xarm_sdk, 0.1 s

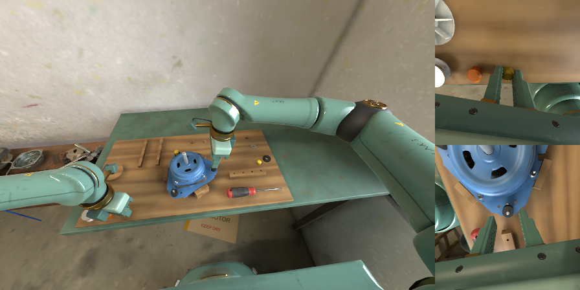R 453 -30 113, -1 18 -98, 100 0 -1, 36. L 338 275 28, 0 1 -100, -25 -97 -1, 17. Base. Camera 163 -9 522, 65 -7 -75, -11 -99 0
right.set_servo_cartesian([453.5, -29.6, 112.8, -179.5, -10.3, 89.9])
right.set_gripper_position(279)
left.set_servo_cartesian([338.4, 275.5, 28.3, -179.5, 0.0, -14.5])
left.set_gripper_position(131)
base.move(0.0, 0.0, 0.0)

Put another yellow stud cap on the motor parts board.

right.set_servo_cartesian([453.9, -29.4, 111.4, -179.5, -10.2, 90.0])
left.set_servo_cartesian([338.6, 275.7, 27.8, -179.5, 0.0, -14.5])
left.set_gripper_position(239)
base.move(0.3, -0.2, 0.0)
